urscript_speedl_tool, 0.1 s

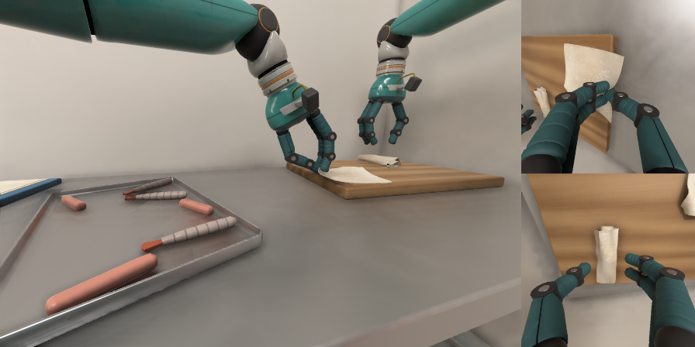R 311 20 533, 0 100 0, -98 0 -21, 48, tips 0 -34 145, 12 32 147, -12 32 147. L 104 63 372, 47 87 11, -85 49 -19, 0, tips 0 3 145, 12 -6 146, -12 -7 147. Base. Head -18 12. Camera 957, 0 21 98, 100 0 0

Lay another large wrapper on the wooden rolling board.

speedl(in_tool([0.000, 0.000, 0.000, 0.00, 0.00, 0.00]), a=5) # right
rq_move(157) # right
set_thumb([0.000, 0.000, 0.000]) # right
set_index([0.000, 0.000, 0.000]) # right
set_middle([0.000, 0.000, 0.000]) # right
speedl(in_tool([-0.001, 0.016, 0.019, 0.04, -0.01, 0.00]), a=5) # left
rq_move(255) # left
set_thumb([0.000, 0.000, 0.000]) # left
set_index([0.000, 0.000, 0.000]) # left
set_middle([0.000, 0.000, 0.000]) # left
set_base([0.000, 0.000, 0.00])
set_head([0.00, 0.00])
